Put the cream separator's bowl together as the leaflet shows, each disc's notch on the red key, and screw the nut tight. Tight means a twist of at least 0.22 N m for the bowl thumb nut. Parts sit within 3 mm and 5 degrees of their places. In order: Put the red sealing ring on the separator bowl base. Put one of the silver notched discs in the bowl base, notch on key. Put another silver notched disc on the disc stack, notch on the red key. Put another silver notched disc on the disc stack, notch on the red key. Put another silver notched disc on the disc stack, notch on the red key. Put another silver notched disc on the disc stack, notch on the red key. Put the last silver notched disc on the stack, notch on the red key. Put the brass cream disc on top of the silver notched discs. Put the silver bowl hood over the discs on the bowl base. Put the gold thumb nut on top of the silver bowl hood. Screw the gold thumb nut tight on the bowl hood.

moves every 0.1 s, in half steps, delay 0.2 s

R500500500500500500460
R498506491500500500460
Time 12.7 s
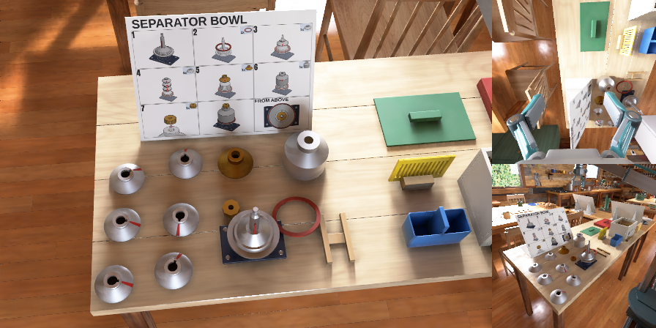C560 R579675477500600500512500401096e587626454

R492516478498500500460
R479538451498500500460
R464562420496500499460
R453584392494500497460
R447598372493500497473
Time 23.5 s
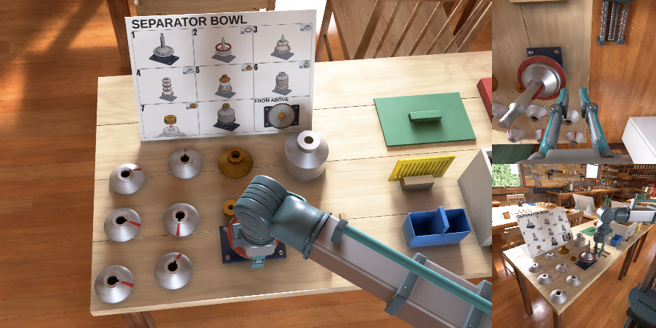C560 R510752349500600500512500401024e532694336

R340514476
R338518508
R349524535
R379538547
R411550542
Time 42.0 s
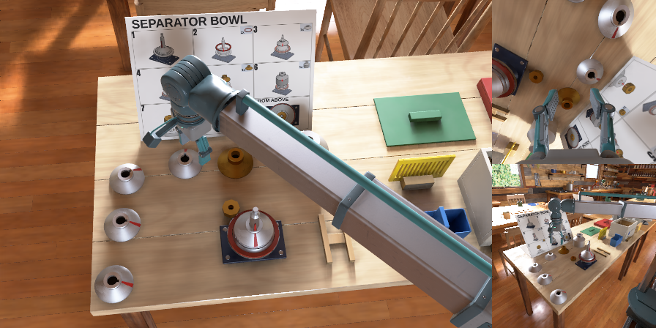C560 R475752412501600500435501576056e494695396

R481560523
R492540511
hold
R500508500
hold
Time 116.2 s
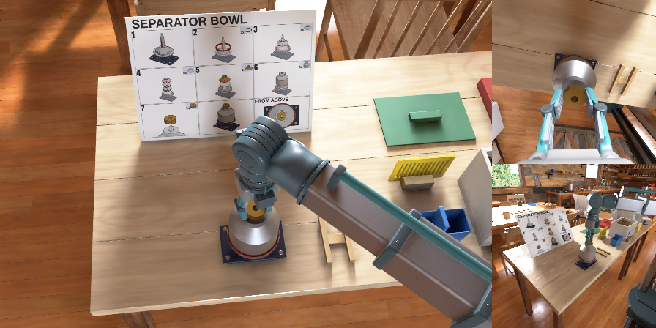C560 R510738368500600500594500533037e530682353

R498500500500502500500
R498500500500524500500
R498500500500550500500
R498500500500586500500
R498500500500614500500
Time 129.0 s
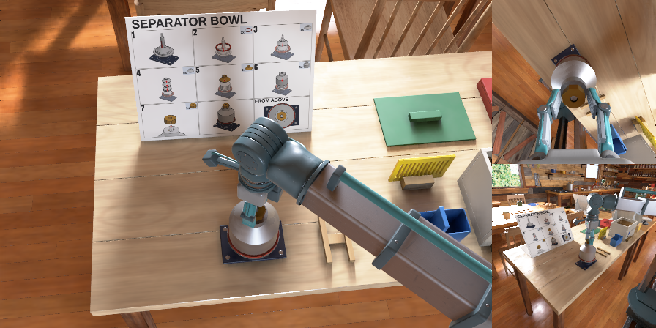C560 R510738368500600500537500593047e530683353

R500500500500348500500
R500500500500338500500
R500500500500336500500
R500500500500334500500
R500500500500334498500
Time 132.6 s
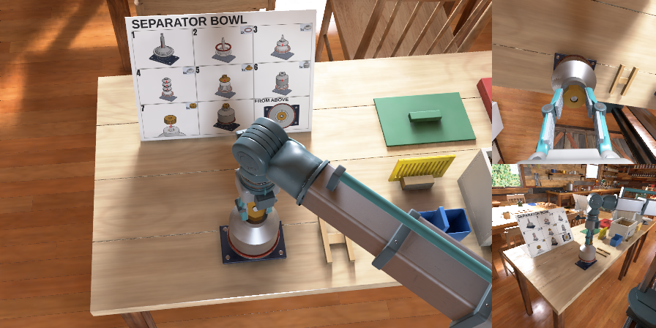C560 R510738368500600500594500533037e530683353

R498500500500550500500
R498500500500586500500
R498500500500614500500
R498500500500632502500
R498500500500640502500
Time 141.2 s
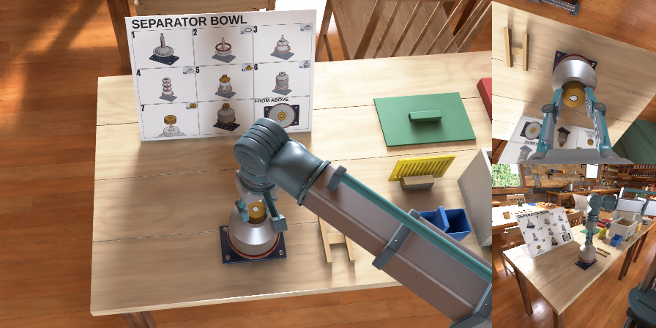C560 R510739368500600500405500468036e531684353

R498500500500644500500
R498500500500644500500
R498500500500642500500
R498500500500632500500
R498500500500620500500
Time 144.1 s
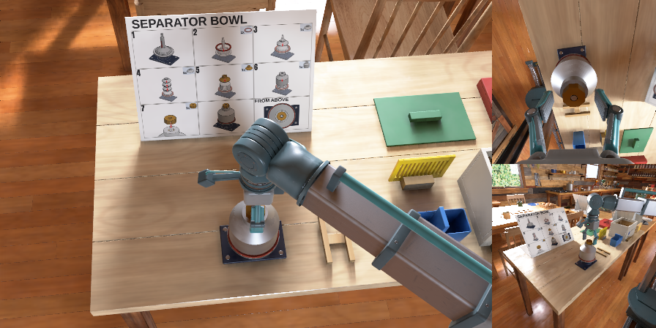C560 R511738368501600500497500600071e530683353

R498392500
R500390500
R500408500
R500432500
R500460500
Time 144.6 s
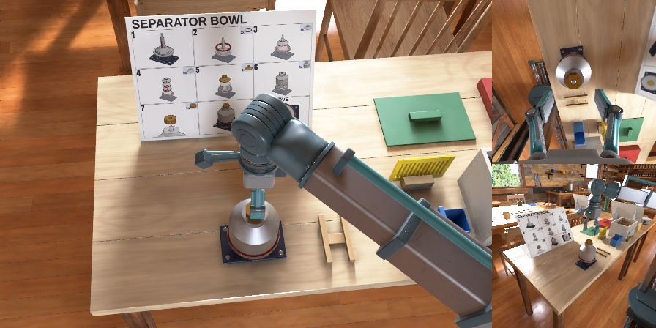C560 R510721368500600500498500600071e530670353

R500480500
hold
hold
hold
hold
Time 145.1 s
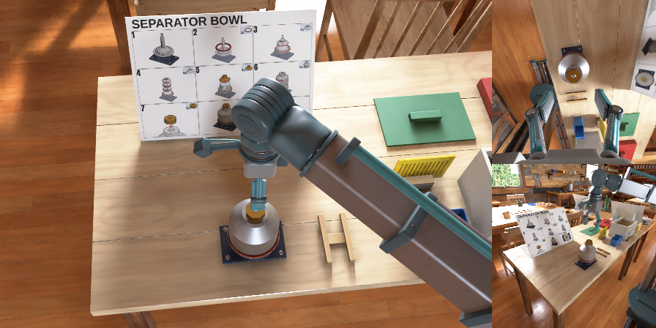C560 R510714368500600500498500600071e530662353

hold
hold
hold
hold
hold
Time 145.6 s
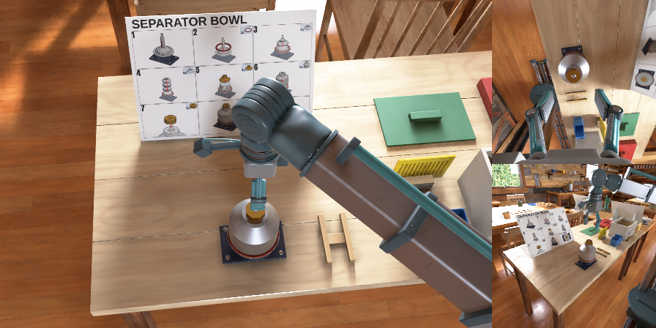C560 R510714368501600500498500600071e530662353

hold
hold
hold
hold
hold
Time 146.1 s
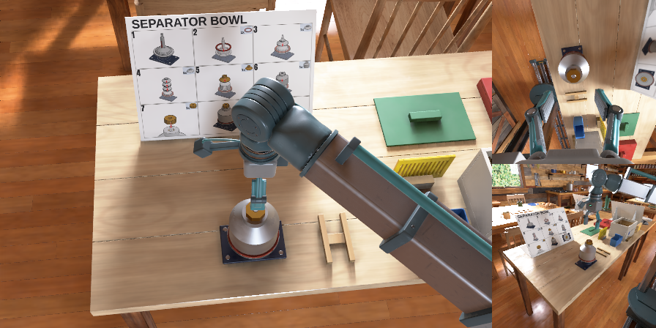C560 R510714368501600500498500600071e530662353

done
